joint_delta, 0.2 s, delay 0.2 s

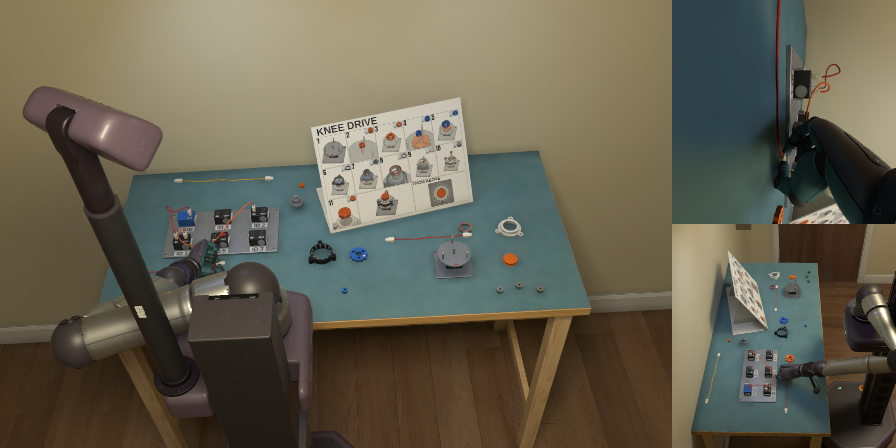R joints -102 96 -53 113 -59 2 113, 445 164 3, 35 -67 -66, 91 41 7, 1, tips 17 34 106, 18 57 108, 7 44 64, -9 41 57, -21 41 52. Torso joints 794. Base. Camera -791 -227 1429, 69 4 -72, -1 -100 -7

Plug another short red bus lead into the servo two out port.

R532413495525484511465499t502507496i501493496m500501499r499501499l500501499 B500500500
